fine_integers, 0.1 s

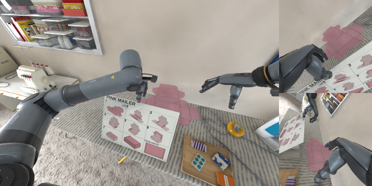R 489 -266 1267, 4 2 -100, 70 71 5, 96, tips 17 -13 122, 29 106 123, 6 107 125, -18 107 121. L 508 63 1203, -21 4 -98, -96 18 21, 42, tips 17 -17 124, 26 -76 124, 6 -76 125, -15 -76 121. Base. Head 9 42. Camera 133 12 1575, 73 11 -67, 15 -99 0
48949,-26576,126718,11799,28767,593,9600,1691,-1277,12192,2906,10602,12347,560,10708,12459,-1798,10691,12104,50798,6338,120307,19152,-23043,-2405,4182,1709,-1749,12387,2619,-7593,12442,560,-7569,12459,-1520,-7623,12118,0,0,0,1531,7405

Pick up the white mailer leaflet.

48905,-26509,126757,11796,28761,586,9600,1682,-1267,12195,2905,10593,12351,560,10697,12462,-1797,10676,12109,49660,6648,118542,19203,-22992,-2384,3498,1708,-2285,12380,2570,-7211,12442,560,-7127,12459,-1468,-7198,12118,1,0,0,1531,7406
